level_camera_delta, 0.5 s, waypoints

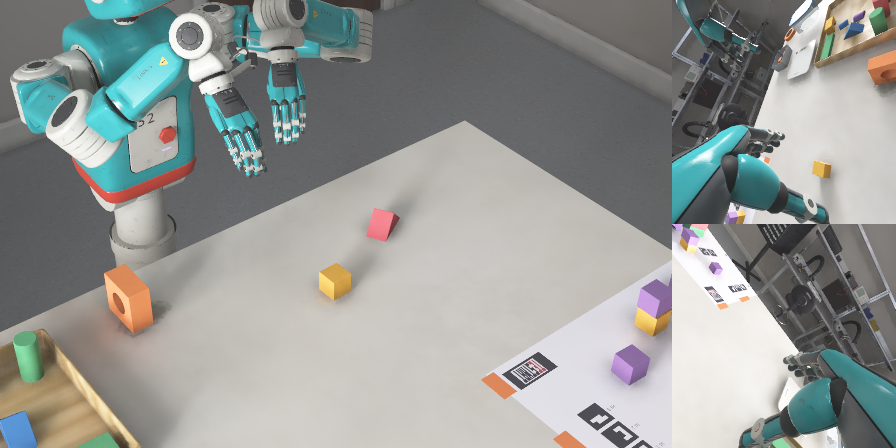R -112 831 1200, 3 100 -3, 58 -4 -81, 63, tips 10 -8 81, 14 69 82, 3 70 83, -8 70 80, -19 69 68. L -74 889 1360, 0 100 0, -11 0 99, 63, tips 10 8 81, 14 -69 82, 3 -70 83, -8 -70 80, -19 -69 68. Camera 1143, 1 62 79, 100 -1 0

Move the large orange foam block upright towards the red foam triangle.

R486481488497505496500 L380552425500554500500
